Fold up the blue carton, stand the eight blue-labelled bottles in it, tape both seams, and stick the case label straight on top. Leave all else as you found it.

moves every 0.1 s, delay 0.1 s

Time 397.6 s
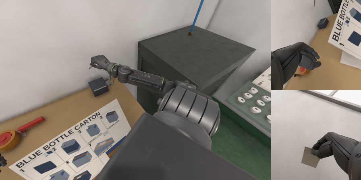C551 R439595374424550542456413524000t512534604i517543606m503544605r490543601l477540592e554600329 L380618258500600502504502400008t513471604i518450605m503450606r490450602l477448592e395571162 E445550

R501492499e499493500 L501492499e500493501
R501483499e499484500 L501483499e500484501
R501474499e499475501 L501474499e500476501
R501467499e500468504 L501467499e499471501
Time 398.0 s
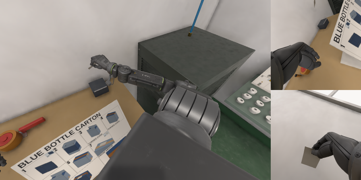C551 R440595374424550542456413524000t512534604i517543606m503544605r490543601l477540592e554601329 L380618258500600502504502400008t513471604i518450605m503450606r490450602l477448592e395572161 E445550

R501466499e500468504 L501466499e499471501
R501469499e500471502 L501469500e499472501
R501472499e499473500 L500472500e500474501
R501472499e499473500 L500472500e500473501
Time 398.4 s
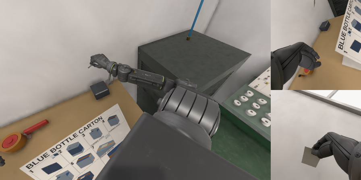C551 R440594374424550542456413524000t512534604i517543606m503544605r490543601l477540592e555600330 L380616258500600502504502400008t513471604i518450605m503450606r490450602l477448592e394572161 E445550

R501473499e499473500 L501473499e500473501
R501476499e498476498 L501476499e500474501
R501483499e498483496 L501484499e500479501
hold
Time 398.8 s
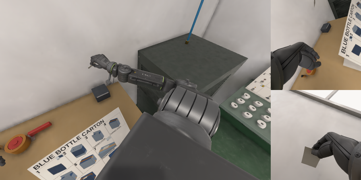C551 R440594374424550542456413524000t512534604i517543606m503544605r490543601l477540592e555600330 L380617258500600502504502400008t513471604i518450605m503450606r490450602l477448592e395572162 E445550

L501497499
hold
hold
B501502500
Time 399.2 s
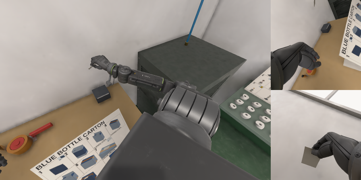C551 R440596374424550542456413524000t512534604i517543606m503544605r490543601l477540592e554600328 L380619258500600501504501400008t513471604i518450605m503450606r490450602l477448592e395571162 E445550

B503509500
B507518500
B511528500
B515537500
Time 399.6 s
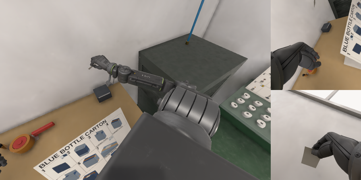C551 R439596374424550542457413525000t512534604i517543606m503544605r490543601l477540592e554600328 L379618258499600501504501400008t513471604i518450605m503450606r490450602l477448592e394571161 E445550

B517545500
B520552500
B522557499
B524561499
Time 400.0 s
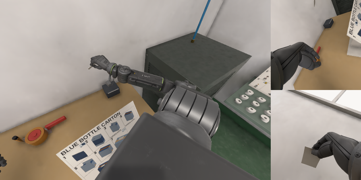C551 R439595374424550542456413524000t512534604i517543606m503544605r490543601l477540592e557600330 L380618258500600501504501400008t513471604i518450605m503450606r490450602l477448592e397571163 E445550

B525564500
B525565500
B525565500
B524563500
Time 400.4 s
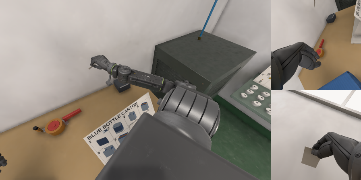C551 R440596374424550542456414524000t512534604i517543606m503544605r490543601l477540592e558600331 L380618258500600501504501400008t513471604i518450605m503450606r490450602l477448592e398571164 E445550

B523559500
B521554499
B519547499
B516540500
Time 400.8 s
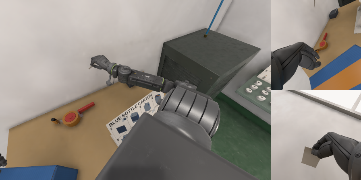C551 R440595374424550542456413524000t512534604i517543606m503544605r490543601l477540592e558600331 L380618258500600502504502400008t513471604i518450605m503450606r490450602l477448592e398571164 E445550

B512531500
B508522500
B505513500
hold
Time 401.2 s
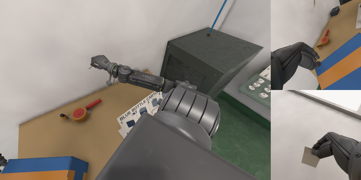C551 R440595374424550542456414524000t512534604i517543606m503544605r490543601l477540592e557600330 L381619259500600502504502400008t513471604i518450605m503450606r490450602l477448592e397571163 E445550

hold
hold
hold
hold
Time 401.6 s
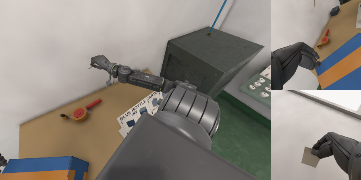C551 R440595374424550542456413524000t512534604i517543606m503544605r490543601l477540592e554600328 L380618258500600501504501400008t513471604i518450605m503450606r490450602l477448592e394571161 E445550

hold
E505501
E523501
E552502
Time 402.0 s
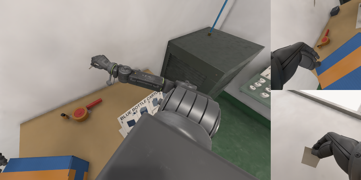C551 R441595375425550543456413525000t512534604i517543606m503544605r490543601l477540592e556600328 L380618259500600502503502400008t513471604i518450605m503450606r490450602l477448592e394571163 E445550

E586502
E616503
E639504
E652504
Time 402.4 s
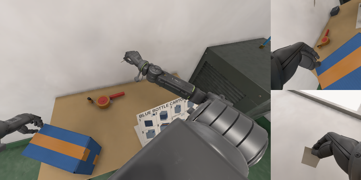C551 R496595386445550567468413539000t512534604i517543606m503544605r490543601l477540592e587600301 L399618299500600501467502405008t513471604i518450605m503450606r490450602l477448592e377571204 E466551

E653504
E644504
E624503
E595503
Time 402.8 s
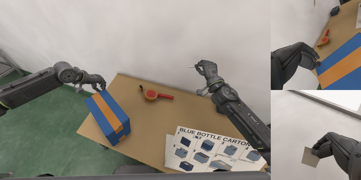C552 R589595356495550586497413550000t512534604i517543606m503544605r490543601l477540592e612600235 L460618345501600501418502443008t513471604i518450605m503450606r490450602l477448592e385570282 E503552

E559502
hold
hold
hold
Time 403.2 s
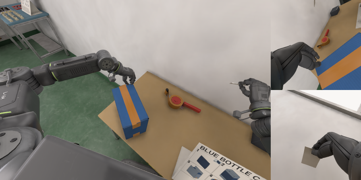C553 R619595328518550585511413549000t512534604i517543606m503544605r490543601l477540592e609600205 L491618351501600501406502467008t513471604i518450605m503450606r490450602l477448592e403570309 E518552

hold
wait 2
R484502499500497501500
R467506499500493502500
R447511500500488503500
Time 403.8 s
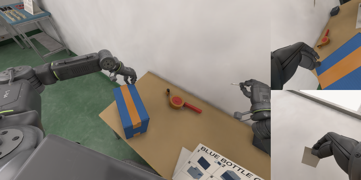C553 R617595327517550585511414549000t512534604i517543606m503544605r490543601l477540592e609600204 L492618351501600501405502467008t513471604i518450605m503450606r490450602l477448592e403570310 E518552

R434513500500485504500
R426515501500483505500
R422515501500483506500
R420516501499482506500
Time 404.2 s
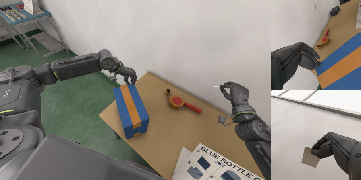C553 R596600328501551586506414551000t512534604i517543606m503544605r490543601l477540592e605604205 L492618351501600501405502467008t513471604i518450605m503450606r490450602l477448592e403570310 E518552

R420516501499482505500
R420516501499481505500e487515517
R420516501500481505500e485516520
R420516501500481506500
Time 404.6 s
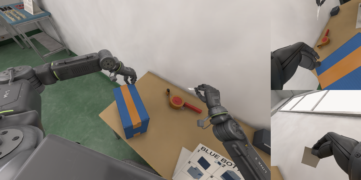C553 R569605329481551584501415552000t512534604i517543606m503544605r490543601l477540592e600610209 L492618351501600501405502467008t513471604i518450605m503450606r490450602l477448592e403570310 E518552

R420516501500481506500
R420516501500481506500
R420516501499481505500
R420516501499482505500
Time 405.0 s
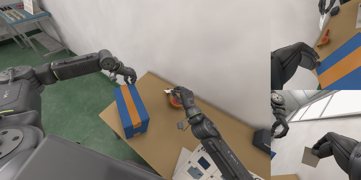C553 R542611330461549578496414552000t512534604i517543606m503544605r490543601l477540592e593616216 L492617351501600501405502467008t513471604i518450605m503450606r490450602l477448592e403570310 E518552

R420516501499482505500
R422516501500482505500
R425515502500483505500
R435513501500485504500
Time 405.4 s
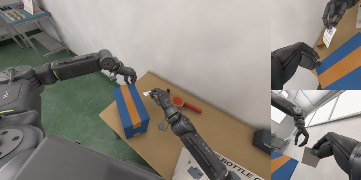C553 R516616330444547568491414551000t512534604i517543606m503544605r490543601l477540592e583622225 L492617351501600501405502467008t513471604i518450605m503450606r490450602l477448592e403570310 E518552

R448511501499488503500
R467507500499492502500m500498499
R484503499
hold
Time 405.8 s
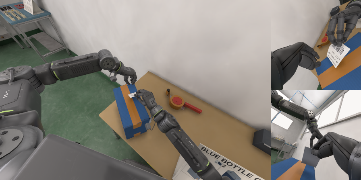C553 R499619331434545560488414550000t512534604i517543606m503544605r490543601l477540592e574624232 L492618351501600501405502467008t513471604i518450605m503450606r490450602l477448592e404570310 E518552

R500499498500499500500
hold
hold
R503508498502500501500
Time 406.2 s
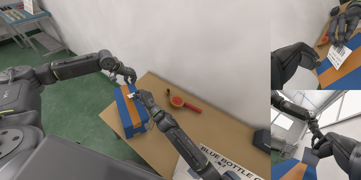C553 R498619331433545559487414550000t512534604i517543606m503544605r490543601l477540592e574624233 L492617351501600501405502468008t513471604i518450605m503450606r490450602l477448592e403570310 E518552

R506517496504500501500e479509482
R508524493505500502500
R508525492506500502500
R507523492506500502500 L501501497
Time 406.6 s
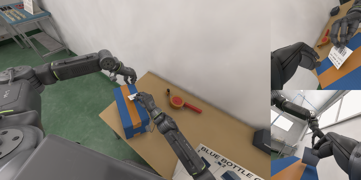C553 R500625330432541561488412547000t512534604i517543606m503544605r490543601l477540592e569626229 L492618351502600501405502467008t513471604i518450605m503450606r490450602l477448592e404570310 E518552

R505519492506500502500 L502504496
R503514493 L503507494
R502510495503501501500 L504510492
R502506496 L504511491
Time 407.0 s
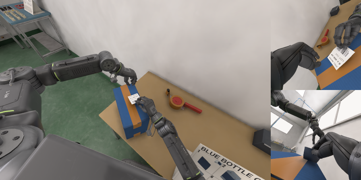C553 R501631328432536563490409541000t512534604i517543606m503544605r490543601l477540592e561629223 L492619350502600501405502467008t513471604i518450605m503450606r490450602l477448592e404571310 E518552

R502504497 L504512490
R501503497501500500500 L504512491
R501502497 L504512491
R501503497501500501500 L504513491
